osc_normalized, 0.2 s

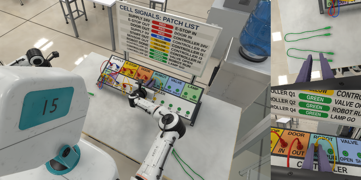R 730 -24 125, 94 -1 -35, 0 -100 0, 11. L 397 412 183, 17 0 -98, 0 -100 0, 23. Base. Camera 14 -272 981, 55 29 -79, 47 -88 0

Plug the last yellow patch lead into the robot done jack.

[-0.018, -0.001, 0.034, 0.000, 0.000, 0.000, 1.00, 0.000, 0.000, 0.000, 0.000, 0.000, 0.000, 0.63, 0.000, 0.000, 0.000]
